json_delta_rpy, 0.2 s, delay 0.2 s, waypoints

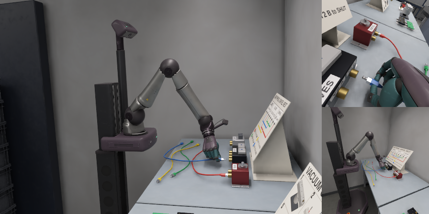R 527 -87 25, 31 -1 -95, -5 -100 0, 2, tips 20 34 106, 18 57 108, 7 45 62, -10 43 55, -22 42 50. Base. Camera 602 -1560 510, -24 96 -13, 97 23 -5

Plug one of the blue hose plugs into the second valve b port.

{"arm": {"position": {"x": 12.3, "y": -3.0, "z": 0.0}, "rotation": {"roll": -0.2, "pitch": -0.8, "yaw": 4.8}, "grip": 0.00, "thumb": {"thumb_x": 0.4, "thumb_y": 8.2, "thumb_z": -5.1}, "index": {"index_x": 1.8, "index_y": -10.7, "index_z": -5.3}, "middle": {"middle_x": 0.0, "middle_y": 0.7, "middle_z": -0.6}, "ring": {"ring_x": -0.3, "ring_y": 0.5, "ring_z": 0.6}, "little": {"little_x": 0.3, "little_y": 0.0, "little_z": -0.1}}}
